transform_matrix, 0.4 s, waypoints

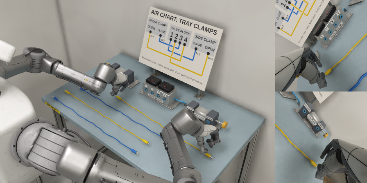R 655 -399 40, -2 -32 -95, 100 -6 0, 10, tips 17 33 122, 18 70 124, 7 47 80, -11 43 71. L 687 155 42, 2 32 -95, -100 6 0, 10, tips 17 -32 122, 18 -70 124, 7 -47 80, -11 -43 71. Base. Camera -165 -793 1021, 57 55 -61, 67 -74 -3
right matrix: 0.054 0.998 -0.017 0.655 0.944 -0.057 -0.324 -0.399 -0.324 0.001 -0.946 0.040; gripper: 0.010; thumb: 0.017 0.033 0.122; index: 0.018 0.070 0.124; middle: 0.007 0.047 0.080; ring: -0.011 0.043 0.071
left matrix: -0.054 -0.998 0.016 0.687 -0.945 0.056 0.323 0.155 -0.323 0.002 -0.946 0.042; gripper: 0.010; thumb: 0.017 -0.032 0.122; index: 0.018 -0.070 0.124; middle: 0.007 -0.047 0.080; ring: -0.011 -0.043 0.071
base: 0.000 0.000 0.000

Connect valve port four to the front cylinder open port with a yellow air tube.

right matrix: 0.062 0.998 -0.021 0.654 0.944 -0.065 -0.323 -0.397 -0.324 0.000 -0.946 0.002; thumb: 0.017 0.032 0.122; index: 0.018 0.070 0.123; middle: 0.006 0.047 0.080; ring: -0.010 0.043 0.072
left matrix: -0.054 -0.998 0.016 0.686 -0.945 0.056 0.322 0.156 -0.323 0.002 -0.946 0.002; thumb: 0.017 -0.033 0.122
